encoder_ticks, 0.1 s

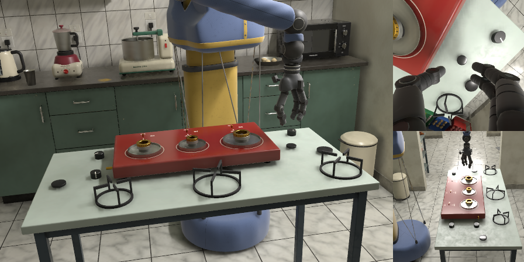R joints 91 25 -111 100 -70 -3 58, 731 -66 131, 0 -1 -100, -29 96 -1, 58, tips 0 -41 176, 15 39 178, -15 40 178. Torso joints 864. Base. Camera 1953 -949 632, -87 35 -34, 39 92 -5
3081,2329,784,3185,1251,2011,2705,58,0,-41,176,15,39,178,-15,40,178,864,0,0,2048

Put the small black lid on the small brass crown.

3050,2316,773,3161,1280,1985,2688,58,0,-41,177,15,40,178,-15,39,179,865,0,0,2048
